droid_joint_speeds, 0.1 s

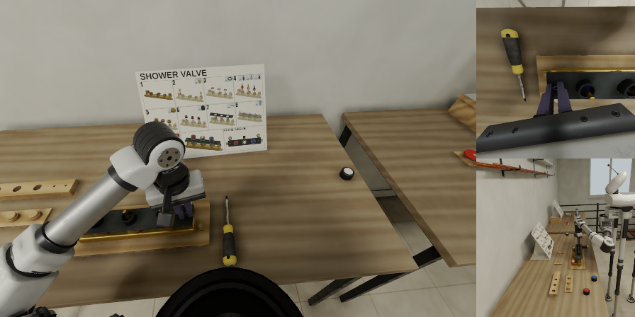R joints -87 78 69 143 81 112 112, 508 96 97, 0 0 -100, -21 98 0, 9. Torso joints 583. Base. Head -6 47. Camera 249 -8 554, 68 -7 -73, -10 -100 0

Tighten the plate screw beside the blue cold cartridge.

[-0.02, -0.04, -0.02, -0.02, 0.00, 0.03, 0.46, 1.00, 0.000, 0.000, 0.000, 0.00, 0.00, 0.00]
